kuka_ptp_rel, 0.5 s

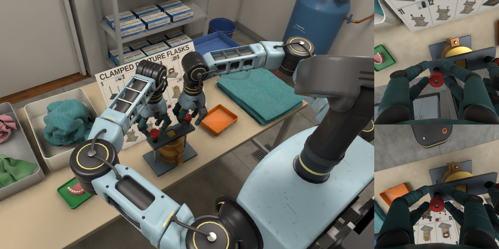R joints 100 26 -98 94 -81 86 173, 471 -61 185, 0 0 -100, 26 97 0, 24, tips 19 -19 131, 19 20 131, -19 23 132, -19 -22 131. L joints 91 22 -86 83 -90 94 -46, 511 61 186, 0 0 -100, -29 -96 0, 24, tips 19 19 131, 19 -21 131, -19 -22 132, -19 22 132. Torso joints 733. Base. Camera -21 401 900, 50 -46 -74, -62 -78 7

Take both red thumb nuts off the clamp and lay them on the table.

R: PTP_REL {A1 -1.29, A2 2.22, A3 1.67, A4 1.28, A5 -1.38, A6 1.21, A7 -39.35}
R: GRIP(0.0)
R: SET_thumb({thumb_x 0.0, thumb_y 6.2, thumb_z -4.8})
R: SET_index({index_x 0.0, index_y -12.1, index_z -6.8})
R: SET_middle({middle_x 0.0, middle_y -12.7, middle_z -7.3})
R: SET_ring({ring_x 0.0, ring_y 12.5, ring_z -6.5})
L: PTP_REL {A1 -0.19, A2 2.63, A3 0.20, A4 2.02, A5 -0.25, A6 0.07, A7 38.06}
L: GRIP(0.0)
L: SET_thumb({thumb_x 0.0, thumb_y -5.2, thumb_z -4.0})
L: SET_index({index_x 0.0, index_y 11.8, index_z -7.2})
L: SET_middle({middle_x 0.0, middle_y 14.0, middle_z -7.8})
L: SET_ring({ring_x 0.0, ring_y -13.4, ring_z -7.9})
